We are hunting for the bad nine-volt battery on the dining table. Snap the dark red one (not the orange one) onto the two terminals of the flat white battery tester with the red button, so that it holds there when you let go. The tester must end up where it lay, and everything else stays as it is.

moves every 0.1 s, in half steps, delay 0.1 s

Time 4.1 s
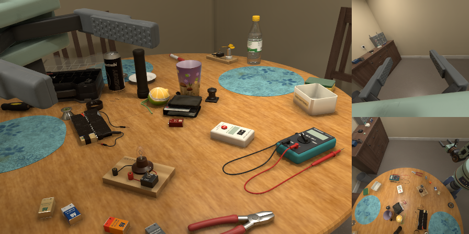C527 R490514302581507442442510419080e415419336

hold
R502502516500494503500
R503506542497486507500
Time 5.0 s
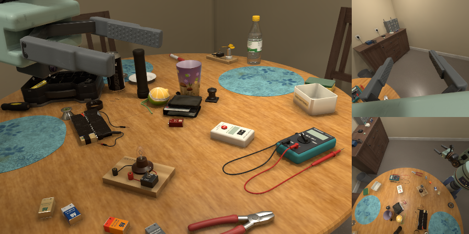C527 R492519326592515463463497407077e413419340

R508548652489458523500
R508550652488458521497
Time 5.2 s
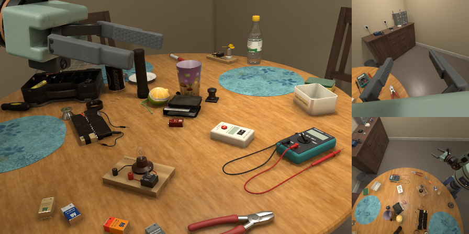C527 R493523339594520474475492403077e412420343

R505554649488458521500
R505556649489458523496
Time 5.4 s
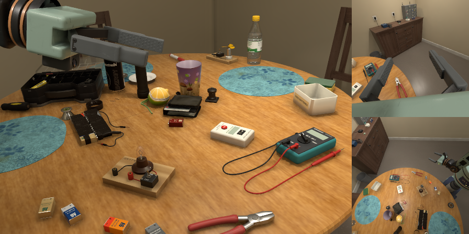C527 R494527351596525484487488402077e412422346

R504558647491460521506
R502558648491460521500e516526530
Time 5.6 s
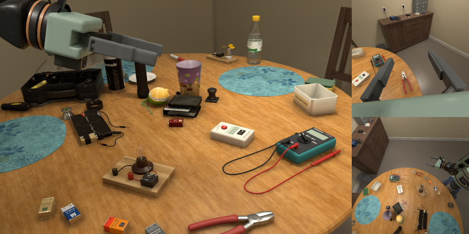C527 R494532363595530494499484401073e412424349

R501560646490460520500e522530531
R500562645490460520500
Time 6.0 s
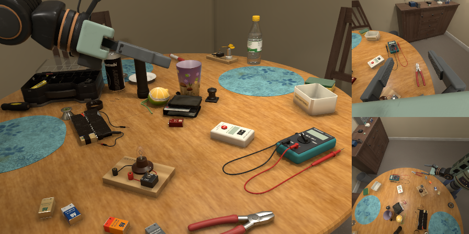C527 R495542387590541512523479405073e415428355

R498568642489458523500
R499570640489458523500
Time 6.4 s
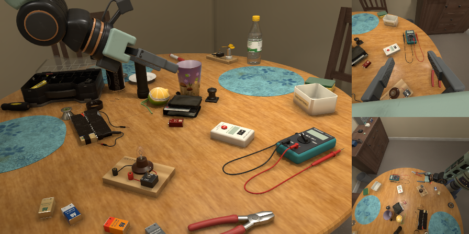C527 R495552407581551527543478413070e419435361

R495574634489458523500
R495576631489458523497
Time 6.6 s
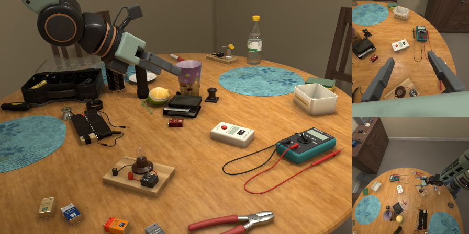C527 R495559422572559536557478421070e421440364

R496576628489456523500
R495578624489456523500e563582516
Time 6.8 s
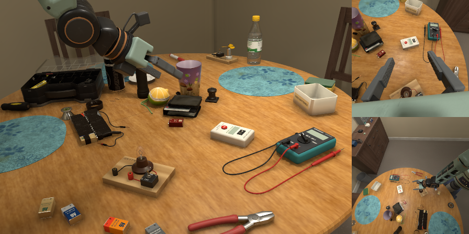C527 R494566432564564542567479429070e424445367

R495578617489456523500e572590508
R494576612489456523500e567596508
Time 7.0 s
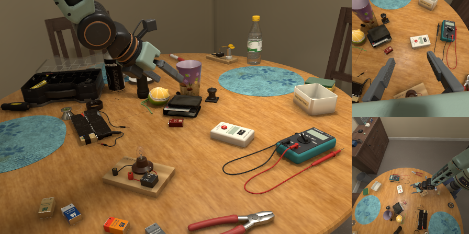C527 R494570440557568546575481436067e428451369

R497574606489456523500e549602521
R493572601490456524500e524604537
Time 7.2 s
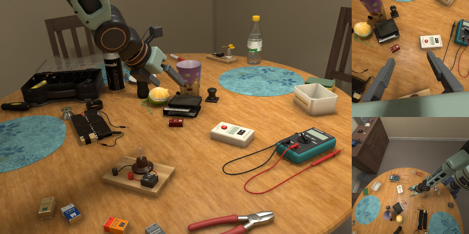C527 R494577450547573550583484446067e434459370

R495570592490456524500e513614545
R492568585490456524500
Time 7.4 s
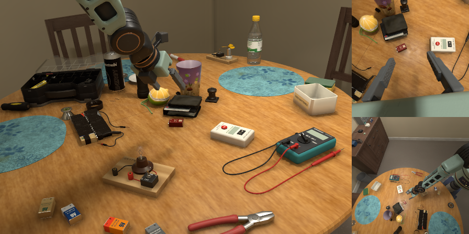C527 R493585460533579552591489460067e436467373

R493560569491460521500
R494550551490468517500e496608532
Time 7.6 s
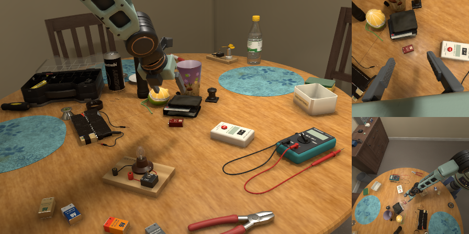C527 R492590467520582553596494472067e436477377

R496532532494478512500e496580522
R496516518
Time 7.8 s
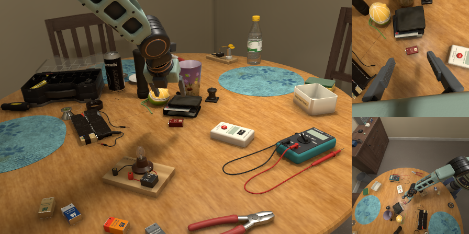C527 R492594471513584553598498479067e436486380

hold
hold
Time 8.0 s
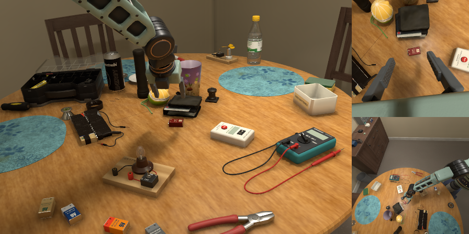C527 R492596473508585552599500484067e436492381

hold
R500500500
R500510500e500510497
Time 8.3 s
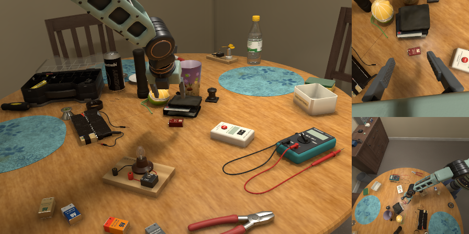C527 R492596473508585552599500484067e436492381

R500526500e500528500
R499548498e502546499
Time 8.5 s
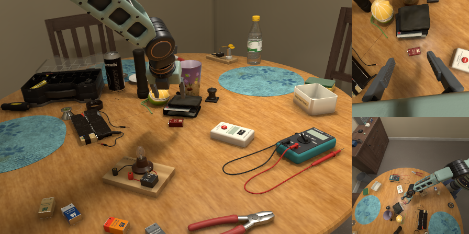C527 R492596473508585552599500484067e436492381

R500562497e500558500
R502560499e500560500
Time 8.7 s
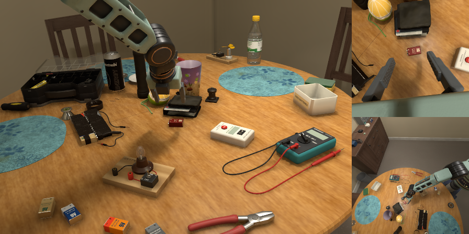C527 R492601473508585552599500484067e436496381

R502558499e500558500
R500550500e500552500
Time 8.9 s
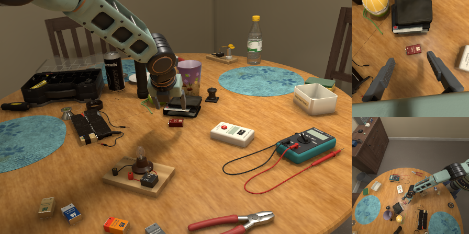C527 R492606473508585552599500484067e436501381

R497540500e499542498
R500524500
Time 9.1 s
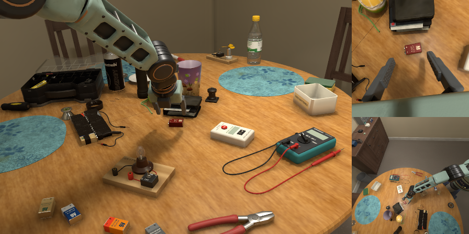C527 R492610473508585552599500484067e436505381

hold
hold
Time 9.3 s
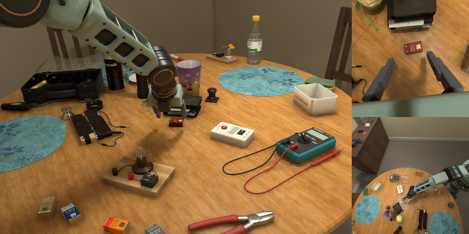C527 R492613473508585552599500484067e436508381

hold
hold
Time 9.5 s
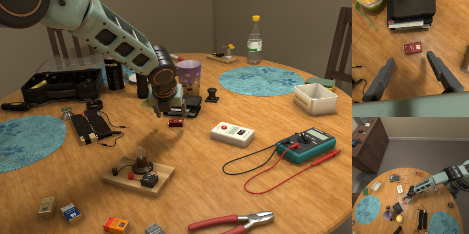C527 R492612473508585552599500484067e436509381

hold
hold
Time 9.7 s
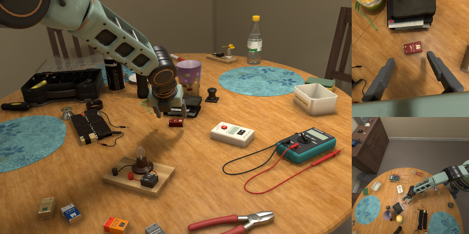C527 R492613473508585552599500484067e436509381

R507516510500500500489
R515532521
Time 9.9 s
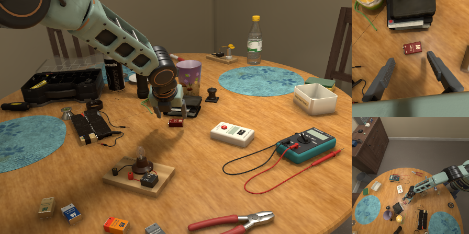C527 R492613473508585552599500484067e436509381

R516550530
R513552532
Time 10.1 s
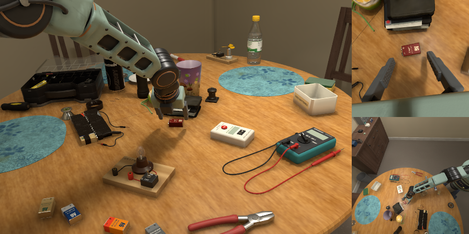C527 R493616474508585552599500484063e436513382

R507540527502498499500
R503530522
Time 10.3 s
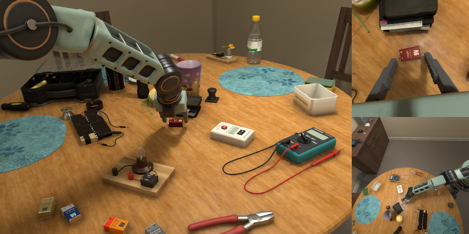C527 R494620477508585552599500484056e436522383

R502520513
hold
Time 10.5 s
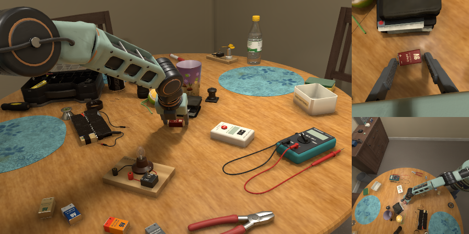C527 R495622479508585552599500485056e435529383

hold
hold
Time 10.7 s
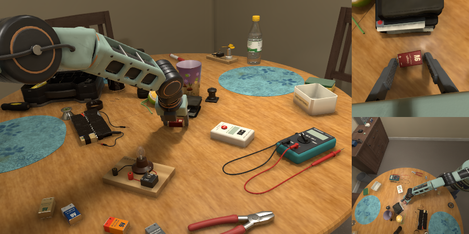C527 R495623479508585552599500485056e435532383

R500500500
R500500500500500500460
R500500500500500500460
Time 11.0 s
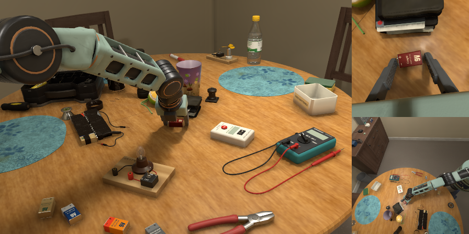C527 R495623480508585552599500485056e435532383

R500498500500500500460
hold
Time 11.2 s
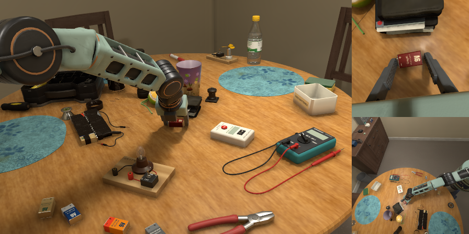C527 R495623480508585552599500485049e435532383

R500498500500500500490
R499498498500500500490
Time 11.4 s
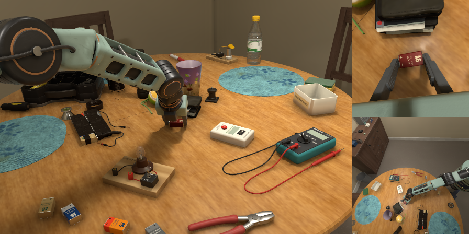C527 R495623480508585552599500485047e435532383

R499500498500500500490
hold
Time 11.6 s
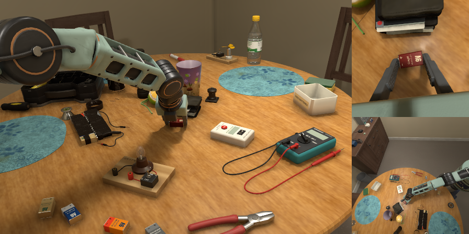C527 R495623480508585552599500485047e435532383

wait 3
R500488497500508500500
R498478494500516500500
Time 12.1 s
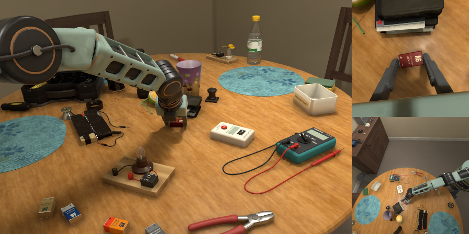C527 R495623479508585552599500485047e435532383

R495470489500528500500
R491472484500538500500
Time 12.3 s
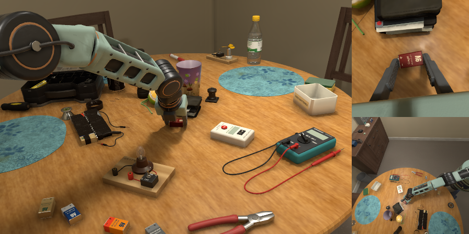C527 R495623479509585552599500483047e434529383

R488476479500544500500
R487478475500548500500
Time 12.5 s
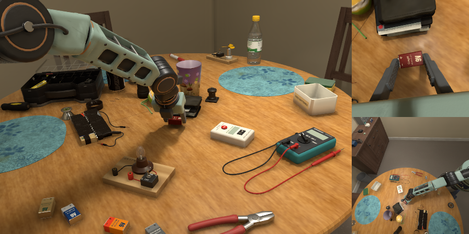C527 R494620478514585551596500473047e432522385

R482480471500548500500
R481482470499550498500
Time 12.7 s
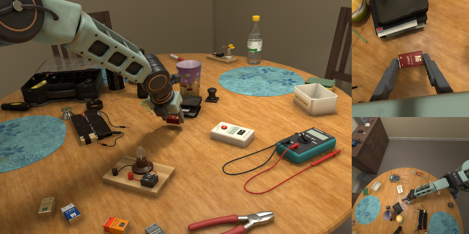C527 R493618476521585549592500460047e428515387

R478486466499548498500
R474488464499548498500
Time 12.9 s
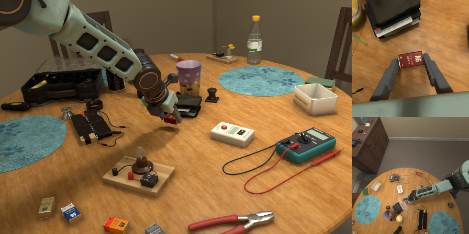C527 R492617474527585546585501448047e423510390

R472490461500548500500
R471490459500550500500
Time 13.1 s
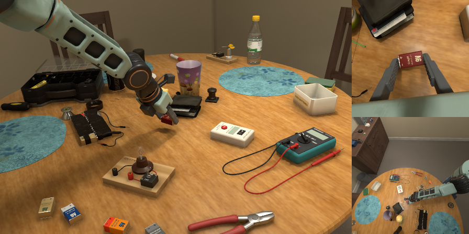C527 R490616472532585543580500440047e416507393

R470492458498550501500
R470494458500550500500
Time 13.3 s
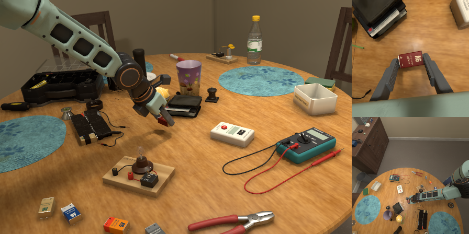C527 R488615469537585538571501429047e409506396

R467498457500548500500
R467500457499548498500
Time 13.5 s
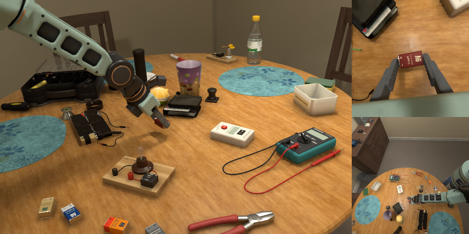C527 R485615466542585532560501420047e400506399

R465502458500548500500
R468504459499548498500
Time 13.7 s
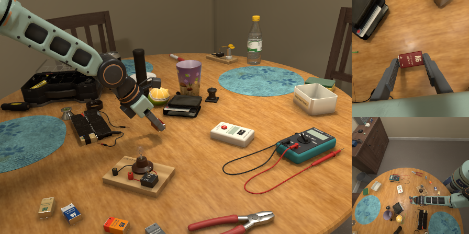C527 R482615461547585525546501411047e392508401

R468506459500548500500
R469510460498548501500
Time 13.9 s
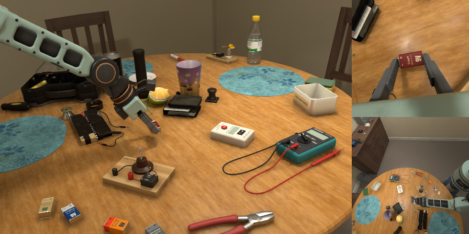C527 R479615458550585518533501406047e384512403

R471512462500550500500
R472512464499550498500
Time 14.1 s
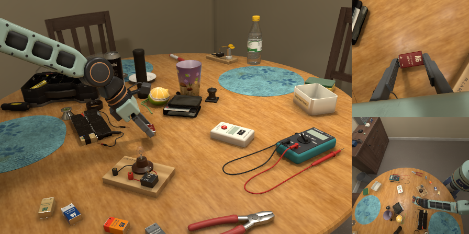C527 R477616455552585512520501402047e377517404

R474514467499550498500
R475516469500548500500
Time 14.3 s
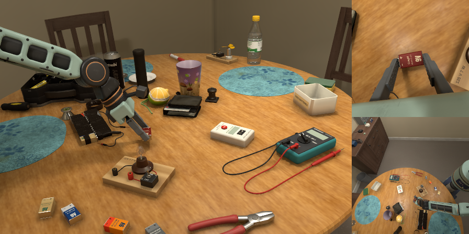C527 R475617452553585504506501400047e372522404

R479522471500546500500
R481526474500542500500
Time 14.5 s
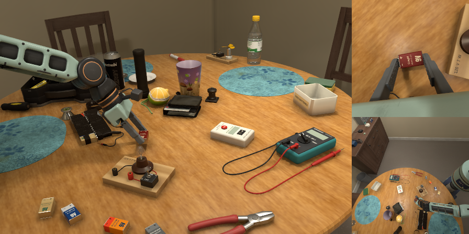C527 R472618449553585496492501400047e370527404

R487528482500530500500
R492526489
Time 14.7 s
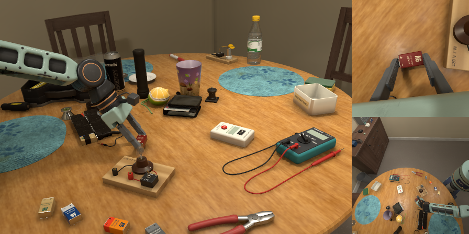C527 R471620447552585490480501402047e369531403

hold
R498508497
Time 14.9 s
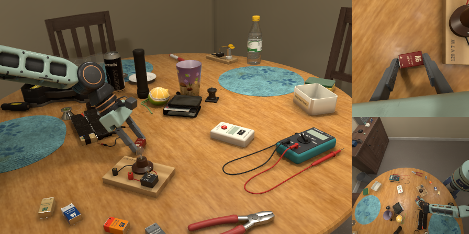C527 R470622446552585486473501404047e369534403

hold
hold
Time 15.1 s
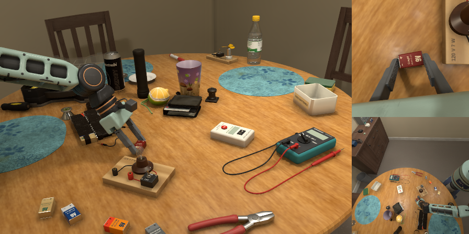C527 R470623446552585486473501404047e369534403

R500502500500500500514
R500502500500500500508
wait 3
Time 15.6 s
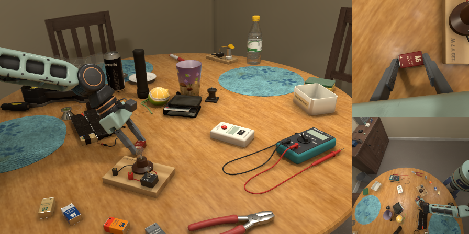C527 R470623446552584486473501404047e369534403

hold
R500498500502500506500
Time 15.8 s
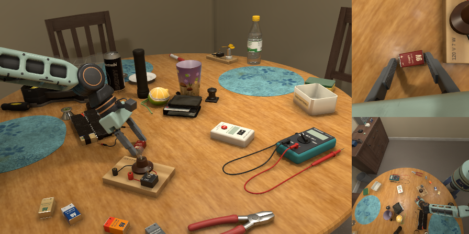C527 R470623446552585486473501404058e369534403

R500492500505500514500
R497486500507500524503
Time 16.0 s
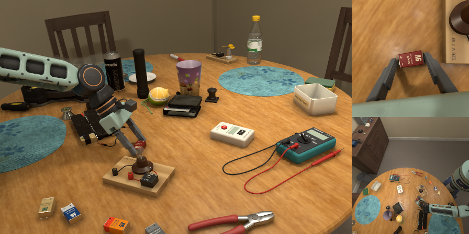C527 R470623446551585486473501404055e369534403

R500480500510500535500
R500478500511500543505
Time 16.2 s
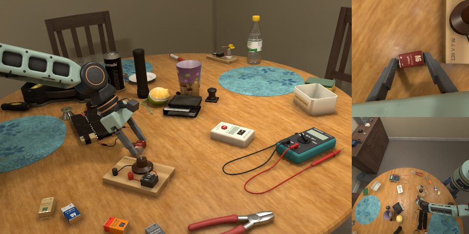C527 R470623446546588488473501404055e372531403

R504478499512500548500e599416494
R506478498513498550503e607426488
